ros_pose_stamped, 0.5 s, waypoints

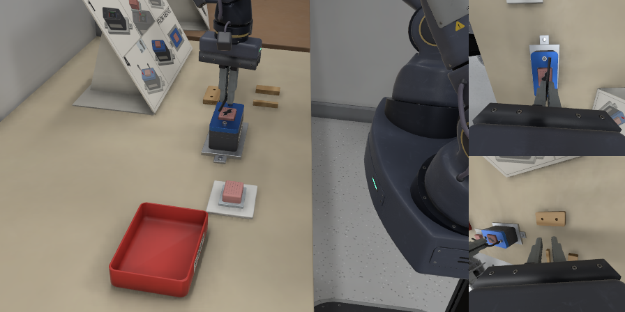R 487 -299 78, 0 42 -91, 0 -91 -42, 18. L 466 -95 97, 1 0 -100, 99 -12 1, 4. Base. Camera 376 770 521, 6 -84 -54, -99 -12 6
right_pose: {position: {x: 0.4873, y: -0.2992, z: 0.0778}, orientation: {x: -0.976, y: 0.002, z: -0.002, w: 0.217}}
right_gripper: {position: 0.0181}
left_pose: {position: {x: 0.4660, y: -0.0950, z: 0.0973}, orientation: {x: 0.749, y: 0.663, z: 0.004, w: 0.004}}
left_gripper: {position: 0.0038}
base: {forward: 0.0000, left: 0.0000, turn_left: 0.000}

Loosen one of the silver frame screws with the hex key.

right_pose: {position: {x: 0.4875, y: -0.2994, z: 0.0779}, orientation: {x: -0.976, y: 0.002, z: -0.002, w: 0.217}}
left_pose: {position: {x: 0.4544, y: -0.0950, z: 0.0985}, orientation: {x: 0.620, y: 0.784, z: 0.006, w: 0.001}}
left_gripper: {position: 0.0000}
base: {forward: 0.0001, left: -0.0002, turn_left: 0.001}
